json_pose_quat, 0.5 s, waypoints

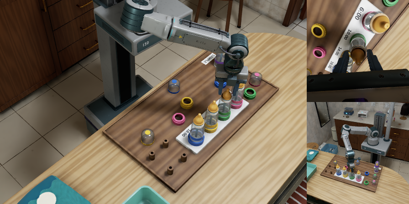R 605 -28 159, 0 0 -100, 73 69 0, 42. Base. Camera 1181 -906 1260, -49 43 -76, 65 76 1
{"arm": {"position": [0.605, -0.028, 0.159], "rotation": [0.002, -0.397, -0.918, -0.002], "gripper": 0.042}, "base": [0.000, 0.000, 0.000]}

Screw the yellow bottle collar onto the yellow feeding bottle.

{"arm": {"position": [0.574, -0.043, 0.223], "rotation": [0.000, -0.313, -0.950, -0.002]}}
